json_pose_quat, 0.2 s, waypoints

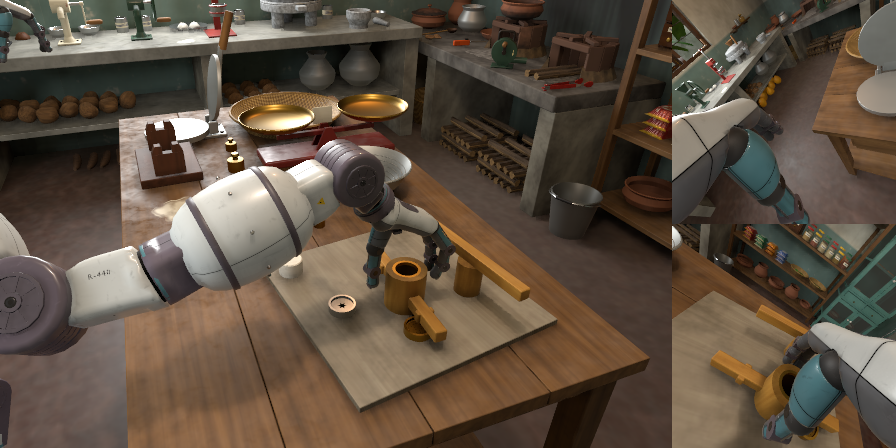R 428 -959 857, 1 0 -100, 71 -71 0, 93, tips 21 1 153, 30 115 154, 6 115 155. L 741 309 1053, 0 0 -100, -100 0 0, 119, tips 21 14 152, 30 -130 154, 6 -130 154. Base. Camera -286 -1153 1397, 78 35 -52, 41 -91 0
{"right": {"position": [0.428, -0.959, 0.857], "rotation": [0.001, -0.924, -0.383, -0.004], "gripper": 0.093, "thumb": [0.021, 0.001, 0.153], "index": [0.030, 0.115, 0.154], "middle": [0.006, 0.115, 0.155]}, "left": {"position": [0.741, 0.309, 1.053], "rotation": [0.000, 0.707, -0.707, 0.000], "gripper": 0.119, "thumb": [0.021, 0.014, 0.152], "index": [0.030, -0.130, 0.154], "middle": [0.006, -0.130, 0.154]}, "base": [0.000, 0.000, 0.000]}

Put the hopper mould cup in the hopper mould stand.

{"right": {"position": [0.426, -0.961, 0.857], "rotation": [0.000, -0.925, -0.380, 0.001], "thumb": [0.022, 0.001, 0.153]}}
